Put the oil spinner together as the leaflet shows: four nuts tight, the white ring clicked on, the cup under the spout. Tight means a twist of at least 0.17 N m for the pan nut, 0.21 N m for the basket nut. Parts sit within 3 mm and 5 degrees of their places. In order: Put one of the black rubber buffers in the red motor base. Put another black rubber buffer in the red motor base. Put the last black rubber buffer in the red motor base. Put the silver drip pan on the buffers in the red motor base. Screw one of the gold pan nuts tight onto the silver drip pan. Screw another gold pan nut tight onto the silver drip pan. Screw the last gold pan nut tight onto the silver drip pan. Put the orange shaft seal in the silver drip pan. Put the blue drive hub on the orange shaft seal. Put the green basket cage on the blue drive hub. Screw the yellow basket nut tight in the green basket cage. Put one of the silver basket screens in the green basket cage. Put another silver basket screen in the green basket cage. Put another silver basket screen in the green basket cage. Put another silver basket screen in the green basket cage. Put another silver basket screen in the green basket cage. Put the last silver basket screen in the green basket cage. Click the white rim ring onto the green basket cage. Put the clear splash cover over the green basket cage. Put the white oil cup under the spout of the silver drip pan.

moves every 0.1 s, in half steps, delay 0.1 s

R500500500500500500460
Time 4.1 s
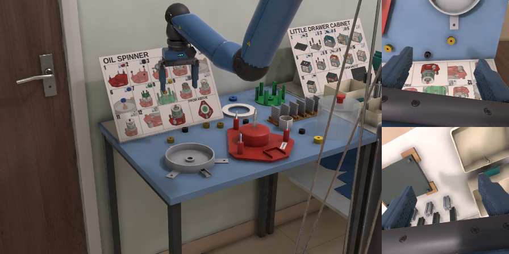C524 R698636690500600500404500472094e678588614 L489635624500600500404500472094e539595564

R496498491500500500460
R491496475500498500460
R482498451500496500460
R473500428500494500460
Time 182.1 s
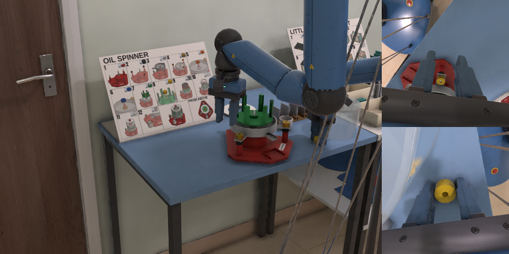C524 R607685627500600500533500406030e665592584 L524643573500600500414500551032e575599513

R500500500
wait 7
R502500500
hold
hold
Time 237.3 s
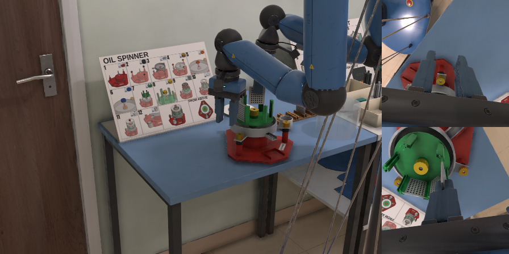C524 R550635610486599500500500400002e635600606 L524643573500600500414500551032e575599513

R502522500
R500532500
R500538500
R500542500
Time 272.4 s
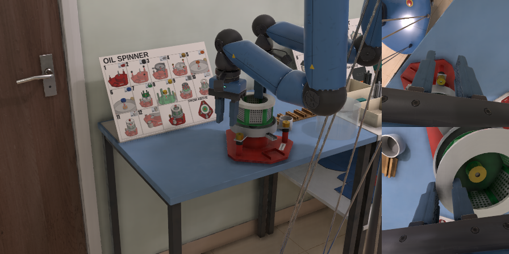C524 R557647635500600501455501411023e631600608 L524643573500600500414500551032e575599513

hold
hold
hold
R500498500
R500498500500500500514
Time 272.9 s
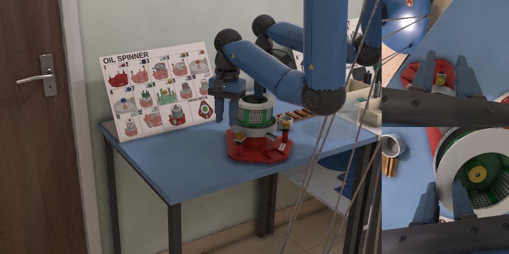C524 R557647635500600501455501411023e631600608 L524643573500600500414500551032e575599513

R500498500500500500509
hold
hold
hold
hold
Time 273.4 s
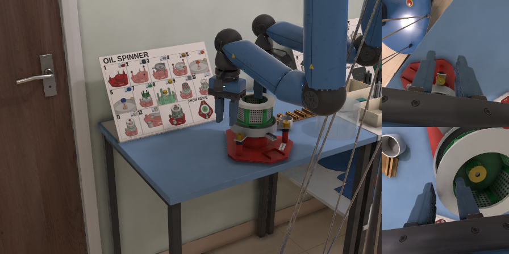C524 R557646635500600501455501411032e631600608 L524643573500600500414500551032e575599513

R500492500
R500480500
R506472501500506502500
R517470503500512502500
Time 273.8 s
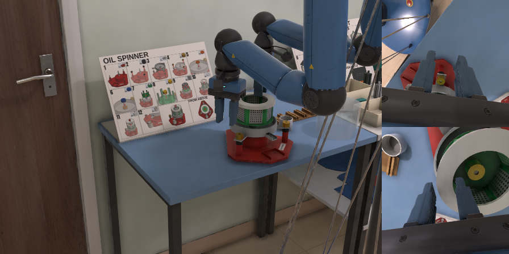C524 R557644635500600501454501411032e630600608 L524643573500600500414500551032e575599513

R536474507503526505520
R560482513506546509500
R583490518510562510500
R596494522514572511500
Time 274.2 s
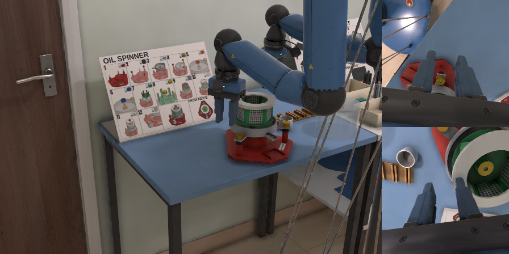C524 R567639637496600505432500427036e638600605 L524643573500600500414500551032e575599513

R602498522516576511500
R605504524516576509500
R607508526517576505500
R607512526518578500500
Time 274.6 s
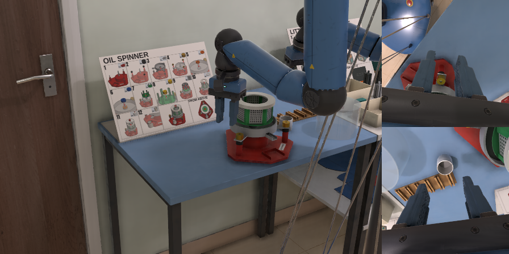C524 R590639642495598519403500476052e658596593 L524643573500600500414500551032e575599513

R609516525520578498500
R611516525522578496500
R606516522519572494500
R597516517515564493500
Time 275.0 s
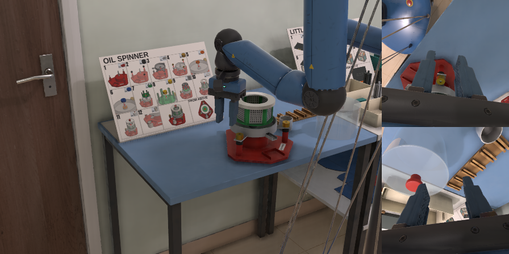C524 R614642648512594532406500534052e669590581 L524643573500600500414500551032e575599513

R576514513511552492500
R549508509509534494500
R525504505505518495500
R511502502
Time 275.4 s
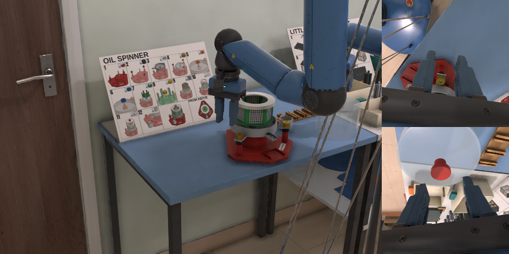C524 R628644650526591533423500563052e667588572 L524643573500600500414500551032e575599513

hold
R500500500500500500500
R500500500
R500506500
R500516500
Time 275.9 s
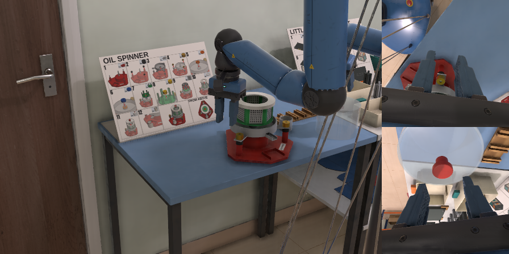C524 R629645650527591532424500565052e666588572 L524643573500600500414500551032e575599513

R500526500
R500536500
R500536500
R500530498
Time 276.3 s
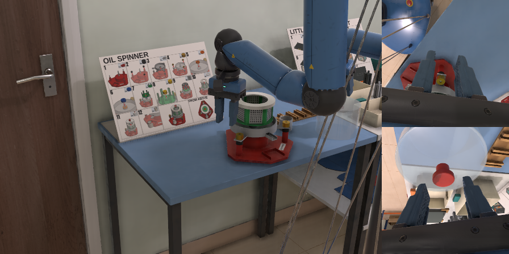C524 R629650650528591532424500565052e666588573 L524643573500600500414500551032e575599513

R500520498
hold
hold
R500498500500500500460
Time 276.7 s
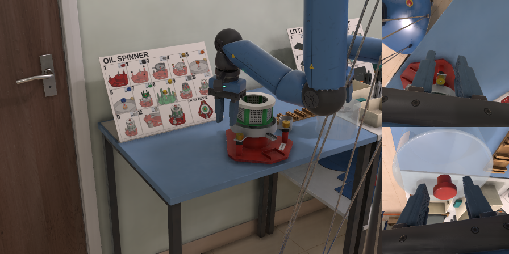C524 R629655650527591532424500565052e666588573 L524643573500600500414500551032e575599513

R500500500500500500460
R500500500500500500460
R500500500500500500460
R500498500500500500466
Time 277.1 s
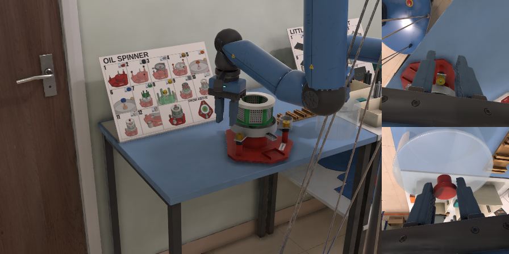C524 R629655650528591532424500565034e666588573 L524643573500600500414500551032e575599513

hold
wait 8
R498482500
R492464500502496500500
R475438499505488497500
